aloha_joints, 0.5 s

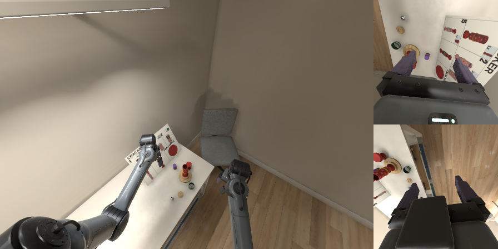R joints 31 -14 -29 71 15 -105 17, 541 21 320, 0 0 -100, 0 -100 0, 94. L joints 5 11 19 99 27 -110 -46, 415 464 282, 0 0 -100, 0 100 0, 94. Torso joints 772. Base. Camera 224 50 1027, 55 43 -71, 62 -78 0
[0.092, 0.195, 0.336, 1.730, 0.465, -1.917, -0.798, 1.00, 0.536, -0.241, -0.505, 1.242, 0.268, -1.830, 0.292, 1.00, 0.772, 0.000, 0.000, 0.000]

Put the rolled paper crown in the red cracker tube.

[0.095, 0.196, 0.336, 1.728, 0.465, -1.917, -0.797, 1.00, 0.540, -0.242, -0.503, 1.238, 0.268, -1.829, 0.291, 1.00, 0.772, 0.030, 0.000, 0.001]
